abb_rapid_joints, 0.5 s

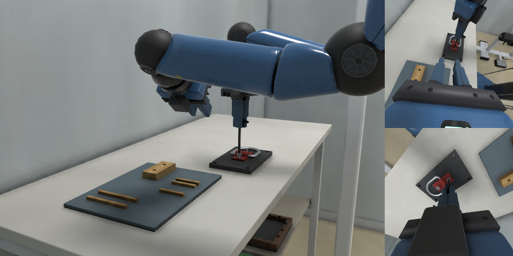R joints -8 16 90 0 -106 -141, 529 -155 957, 0 0 -100, 52 86 0, 5. L joints -1 21 77 55 -94 97, 566 27 1021, 0 -82 -57, -100 0 0, 24. Torso joints 801. Camera 240 760 1159, 42 -88 -22, -91 -43 0
T_ROB_R: MoveAbsJ [-7.7,16.5,89.8,0.0,-106.3,-141.1], vmax, fine, tool0;
T_ROB_R: g_MoveTo 5.3;
T_ROB_L: MoveAbsJ [-0.7,21.4,76.9,55.3,-94.4,97.3], vmax, fine, tool0;
T_ROB_L: g_MoveTo 23.8;
Set_torso [801.0];

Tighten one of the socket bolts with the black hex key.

T_ROB_R: MoveAbsJ [-7.7,16.3,89.4,0.0,-105.8,-141.1], vmax, fine, tool0;
T_ROB_R: g_MoveTo 0.0;
T_ROB_L: MoveAbsJ [-0.7,21.4,76.8,55.3,-94.3,97.3], vmax, fine, tool0;
